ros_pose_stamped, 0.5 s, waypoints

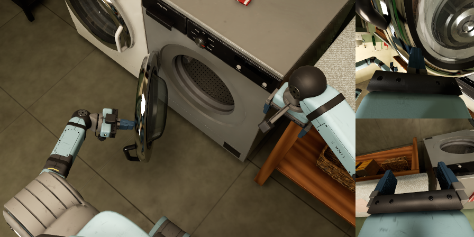R 585 80 965, 0 0 -100, 0 100 0, 94. L 412 529 566, 62 -74 -26, 76 64 0, 0. Camera 103 24 1836, 32 28 -91, 65 -76 -1
right_pose: {position: {x: 0.5852, y: 0.0803, z: 0.9650}, orientation: {x: 0.000, y: -1.000, z: 0.000, w: 0.000}}
right_gripper: {position: 0.0940}
left_pose: {position: {x: 0.4118, y: 0.5292, z: 0.5663}, orientation: {x: 0.335, y: 0.720, z: -0.256, w: 0.551}}
left_gripper: {position: 0.0000}

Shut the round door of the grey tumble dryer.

right_pose: {position: {x: 0.5852, y: 0.0801, z: 0.9649}, orientation: {x: 0.000, y: -1.000, z: 0.000, w: 0.000}}
left_pose: {position: {x: 0.4335, y: 0.4941, z: 0.5668}, orientation: {x: 0.335, y: 0.720, z: -0.256, w: 0.551}}
left_gripper: {position: 0.0002}
